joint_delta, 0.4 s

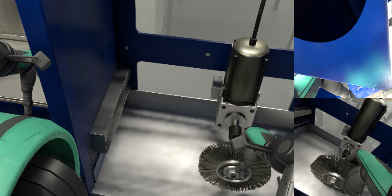R joints -8 45 30 94 76 -63 -22, 444 -490 190, 5 26 -96, 100 5 7, 25, tips 15 19 125, 22 60 126, 4 59 125, -12 58 122, -27 55 109. L joints 33 -4 -42 124 -15 -115 34, 431 -16 336, 0 0 -100, -100 0 0, 96, tips 15 12 123, 21 -106 124, 4 -106 125, -13 -107 122, -28 -104 102. Torso joints 190. Camera -49 -363 850, 70 14 -70, 20 -98 0

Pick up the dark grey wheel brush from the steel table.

R504504497499500498503485t503538488i497479491m501490495r500497499l500500500 L499501500501500500500500
